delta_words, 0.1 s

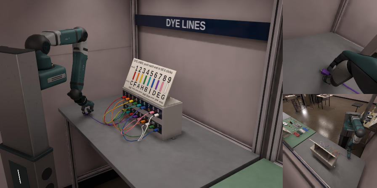R -382 722 1646, -23 94 25, 73 0 68, 8, tips 15 31 124, 16 64 125, 7 44 73. Base. Camera 737, 0 34 94, 100 1 0

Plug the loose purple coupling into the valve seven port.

R down 1 near 1 tipaway 0 open 1t500499500i499500500m499500501
